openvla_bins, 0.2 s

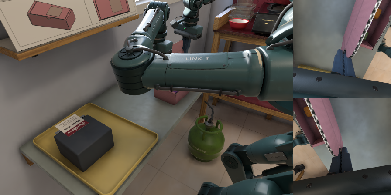R 173 -210 884, -4 79 61, -72 -44 53, 2. L 27 -103 740, -4 79 61, 83 37 -42, 2. Base. Camera 475, -2 -82 -58

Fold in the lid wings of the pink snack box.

129 129 127 128 144 142 0 130 129 127 130 112 115 0 128 128 128
